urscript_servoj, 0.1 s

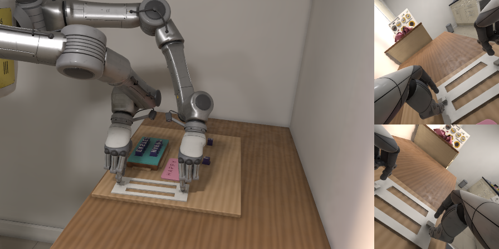R joints 95 -1 -105 70 -88 95 -13, 477 96 887, 0 0 -100, 19 -98 0, 13, tips 15 30 134, 16 71 135, 7 47 80, -11 44 71. L joints 91 44 -135 84 17 23 66, 659 130 886, 0 0 -100, -19 98 0, 14, tips 15 -29 134, 16 -72 135, 7 -47 80, -11 -44 72. Torso joints 781. Base. Camera 901 -885 1431, -22 92 -33, 96 27 9
servoj([1.6508, -0.0162, -1.8324, 1.2135, -1.5357, 1.6583, -0.2314]) # right
rq_move(223) # right
set_thumb([0.015, 0.030, 0.134]) # right
set_index([0.016, 0.071, 0.135]) # right
set_middle([0.007, 0.047, 0.080]) # right
set_ring([-0.011, 0.044, 0.071]) # right
servoj([1.5952, 0.7674, -2.3480, 1.4587, 0.2969, 0.4030, 1.1569]) # left
rq_move(220) # left
set_thumb([0.015, -0.029, 0.134]) # left
set_index([0.016, -0.072, 0.135]) # left
set_middle([0.007, -0.047, 0.080]) # left
set_ring([-0.011, -0.044, 0.072]) # left
set_torso([0.781])
set_base([0.000, 0.000, 0.0000])

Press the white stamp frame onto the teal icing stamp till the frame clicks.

servoj([1.6415, -0.0236, -1.8390, 1.2010, -1.5411, 1.6525, -0.2337]) # right
rq_move(222) # right
set_index([0.016, 0.072, 0.135]) # right
set_middle([0.006, 0.047, 0.080]) # right
servoj([1.5850, 0.7639, -2.3440, 1.4502, 0.2976, 0.4024, 1.1519]) # left
